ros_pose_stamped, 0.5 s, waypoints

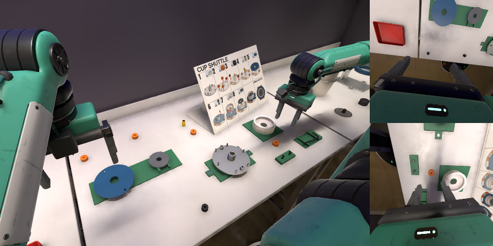R 427 -126 998, 0 0 -100, 97 26 0, 50. L 381 547 1162, 0 0 -100, 0 -100 0, 110. Base. Camera 78 487 1471, 68 -36 -64, -47 -88 0
right_pose: {position: {x: 0.4271, y: -0.1256, z: 0.9975}, orientation: {x: 0.608, y: 0.794, z: 0.000, w: 0.001}}
right_gripper: {position: 0.0500}
left_pose: {position: {x: 0.3806, y: 0.5468, z: 1.1620}, orientation: {x: 1.000, y: 0.000, z: -0.001, w: 0.001}}
left_gripper: {position: 0.1100}
base: {forward: 0.0000, left: 0.0000, turn_left: 0.000}

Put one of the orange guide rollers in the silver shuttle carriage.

right_pose: {position: {x: 0.4230, y: -0.1319, z: 0.9812}, orientation: {x: 0.643, y: 0.766, z: -0.002, w: 0.001}}
left_pose: {position: {x: 0.3805, y: 0.5468, z: 1.1620}, orientation: {x: 1.000, y: 0.000, z: 0.000, w: 0.001}}
